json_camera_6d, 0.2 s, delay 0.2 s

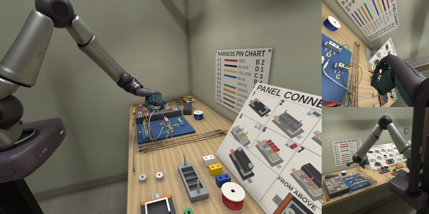R -9 24 685, 32 94 -13, 89 -34 -31, 0, tips 18 37 106, 19 54 108, 6 45 63, -10 43 56, -22 42 51. Base. Camera 405, -12 -93 -35
{"arm": {"position": [-0.009, 0.024, 0.685], "rotation": [0.336, 0.016, 0.942, 0.887, -0.341, -0.311], "gripper": 0.000, "thumb": [0.018, 0.037, 0.106], "index": [0.019, 0.054, 0.108], "middle": [0.006, 0.045, 0.063], "ring": [-0.010, 0.043, 0.056], "little": [-0.022, 0.042, 0.051]}, "base": [0.000, 0.000, 0.000]}

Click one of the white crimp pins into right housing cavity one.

{"arm": {"position": [-0.076, 0.016, 0.723], "rotation": [0.174, 0.334, 0.926, 0.947, -0.314, -0.065], "gripper": 0.000, "thumb": [0.018, 0.045, 0.102], "index": [0.020, 0.046, 0.103], "middle": [0.006, 0.045, 0.064], "ring": [-0.010, 0.043, 0.056], "little": [-0.021, 0.041, 0.051]}, "base": [0.000, 0.000, 0.000]}
